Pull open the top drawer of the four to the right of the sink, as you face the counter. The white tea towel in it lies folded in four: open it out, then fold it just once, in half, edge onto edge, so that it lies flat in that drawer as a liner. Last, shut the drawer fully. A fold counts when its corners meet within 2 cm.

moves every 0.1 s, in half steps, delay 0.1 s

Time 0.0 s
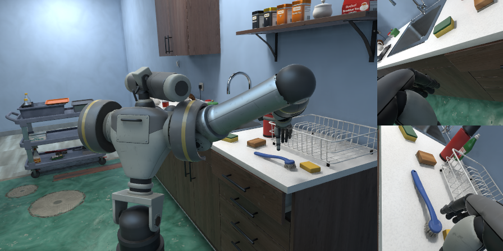C514 R584594516500600500536500593081t513490603i518589604m503589605r489590602l476588586e562523422 L488608571500600500464500407081t513510603i518411604m503411605r489410602l476412586e411587582

hold
L505504496502504497500t500497501i500503501m500504500r500504500l500503501e499494502
L511508491507508493500t500493501i500507501m500507500r500507500l500505503e495484504
L520516485513514487500t500490501i500510501m500510500r500510500l500507504e496490502
L528520480519518484500t500489500i500510500m500510500r500510500e497506498
L530524477520520482500t500490500i500510500m500511500r500511500l501506503e499518494
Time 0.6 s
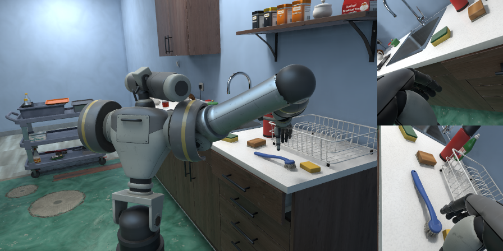C514 R584594516500600500536500593081t513490603i518589604m503589605r489590602l476588586e562523422 L493611568509599509455512411066t513500605i518422606m503421605r490421602l476419590e410586582

L531524475519522479500t500490500i500510500m500511500r500511500l501507502
L531524475519524479500t500494500i500510500m500510500r500507500l500510502e495534489
L530524477521522480500t500495500i500504500m500505500r500505500l500505500e495538487
L532526478521522480500t500496500i500503500m500503500r500504500l499501499
L533526477521522480500t500501500i500501500m500501500l499498498
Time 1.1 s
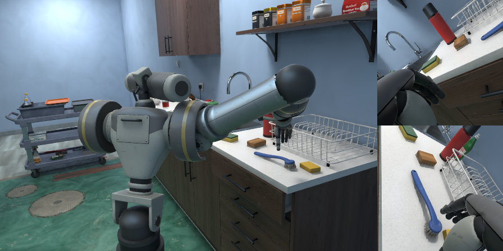C514 R584594516500600500536500593081t513490603i518589604m503589605r489590602l476588586e562523422 L502617562531592523443537427043t513489605i518433606m503433605r490433602l478432593e409595579

L530526477520522482500t500492499i500506499m500503499l499501498
L532524478518522481500t500499500i500501500m500501500l500495498
L532524478519522479500t500495500i500502500m500501500l500498499
L532526478521522480500t500501500i500498500m500499500l500502500e496524488
L532526478521522480500l500504500e499520487
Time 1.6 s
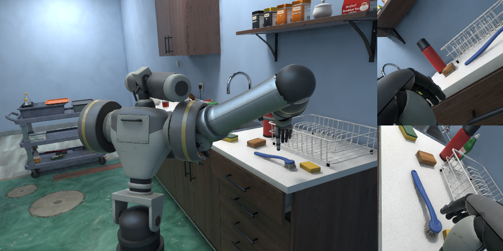C514 R584594516500600500536500593081t513490603i518589604m503589605r489590602l476588586e562523422 L512624556552579531438560449037t513485604i518436605m503435605r490434602l477430592e408602575

L534528479519522479500i500498500e500524486
L539536483519522479500e506528485
L545546487520522482500e515532481
L551556496515518486500e526532479
L552562506508510491500e534530479
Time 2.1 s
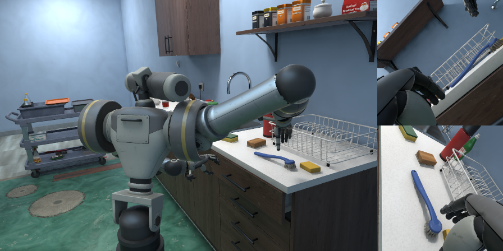C514 R584594516500600500536500593081t513490603i518589604m503589605r489590602l476588586e562523422 L524635552571563532443577473039t513487604i518435605m503434605r490434602l477433592e412610571

L544556513e535524481
L534544514e529518486
L522528510
hold
hold
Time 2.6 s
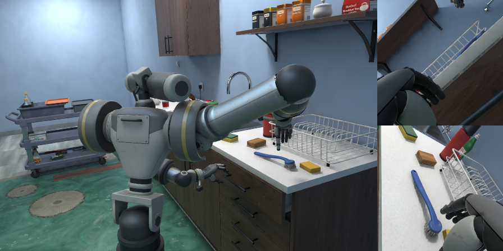C514 R584594516500600500536500593081t513490603i518589604m503589605r489590602l476588586e562523422 L532645555572562531443579475039t513487604i518435605m503434605r490434602l477433592e418614567

L500502500l500501500
L510510507t500496500i500504500m500503500r500504500l500504500
L521520512t500495500i500505500m500504500r500505500l500505500
L526526515i500505500m500504500r500505500l500505500
L528526516t500496500i500505500m500504500r500505500l500505500
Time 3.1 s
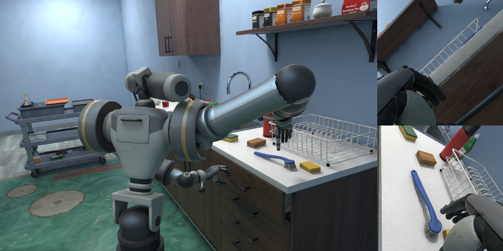C514 R584594516500600500536500593081t513490603i518589604m503589605r489590602l476588586e562523422 L536649557572562531443579475031t513483604i518439605m503438605r490439602l477438592e421616566

L528526516t500496500i500505500m500504500r500505500l500505500e527504492
L527526514i500505500m500504500r500505500l500505500e528502490
L524524514t500496500i500505500m500504500r500505500l500505500e526504491
L521520512t500496500i500505500m500504500r500505500l500505500
L512512508t500496500i500505500m500504500r500505500l500505500
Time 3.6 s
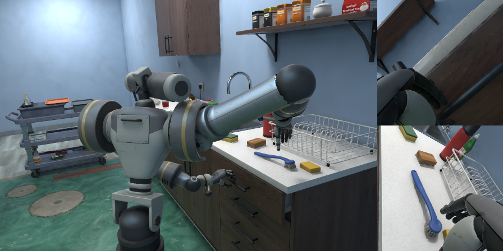C514 R584594516500600500536500593081t513490603i518589604m503589605r489590602l476588586e562523422 L543656561572562531443579475019t513477604i518447605m504444605r490447602l477446592e428617563

Lt500496500i500505500m500504500r500505500l500505500
Lt500496500i500505500m500504500r500505500l500505500
Lt500496500i500506500m500504500l500505500
Lt500496500i500501499m500504500r500500499l500505500
Lt500495500i500500499m500504500l500504500
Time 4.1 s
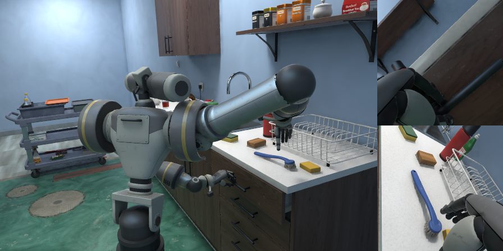C514 R584594516500600500536500593081t513490603i518589604m503589605r489590602l476588586e562523422 L544656561572562531443579475008t513472605i518452606m504450605r489451603l476453592e429617563

Lt499497500m500504500
Lt500494498i500505499m500501499r500501500
Lt502481492i499512496m500504497r500502499l501502499
Lt504470484i499518492m500507495r501504498l501503499
Lt504468482i499519491m500509496r501505498
L498500499
